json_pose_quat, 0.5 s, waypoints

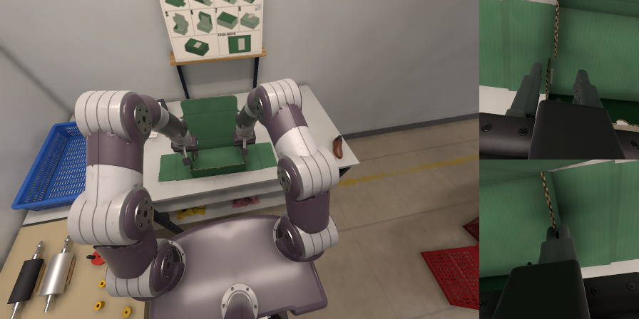R 500 -130 61, 12 0 -99, -2 -100 -1, 2. L 491 112 107, 23 -1 -97, -11 -99 -1, 42. Base. Head -11 57. Camera 10 -13 749, 53 -11 -84, -20 -98 0
{"right": {"position": [0.500, -0.130, 0.061], "rotation": [0.003, -0.998, 0.009, -0.058], "gripper": 0.002}, "left": {"position": [0.491, 0.112, 0.107], "rotation": [0.000, -0.992, 0.057, -0.116], "gripper": 0.042}, "base": [0.000, 0.000, 0.000], "head": [-0.199, 0.999]}

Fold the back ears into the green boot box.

{"right": {"position": [0.499, -0.130, 0.057], "rotation": [0.003, -0.999, 0.012, -0.052], "gripper": 0.000}, "left": {"position": [0.502, 0.123, 0.026], "rotation": [-0.002, -0.992, 0.009, -0.129], "gripper": 0.007}}
